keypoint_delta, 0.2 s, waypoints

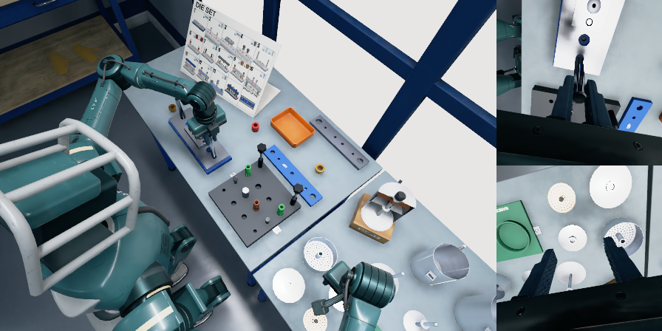R 218 752 59, 0 100 0, -60 0 80, 62. L -121 808 535, 0 100 0, 80 0 59, 15. Base. Camera 1808, 0 88 48, 100 -1 0

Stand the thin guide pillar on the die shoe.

R500500500 L500504501488500491512500509 B500500500
